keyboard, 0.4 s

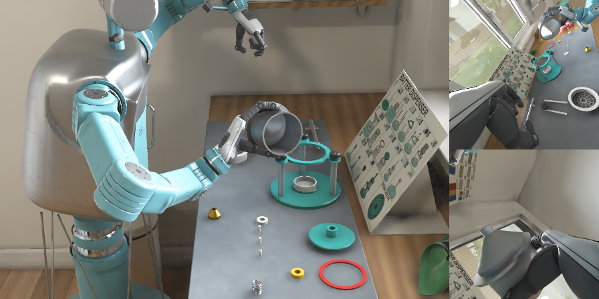R 98 605 1309, 99 3 16, 0 -98 21, 95, tips 16 -14 122, 21 96 125, 4 96 125. L 60 592 1808, -1 100 0, -74 -1 67, 20, tips 17 -23 106, 17 -71 108, 6 -44 74. Base. Camera 865, -1 45 89, 100 3 0

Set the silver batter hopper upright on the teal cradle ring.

R> d16 r3 w26 k14 e7 l4 x15 thumb -1 0 0
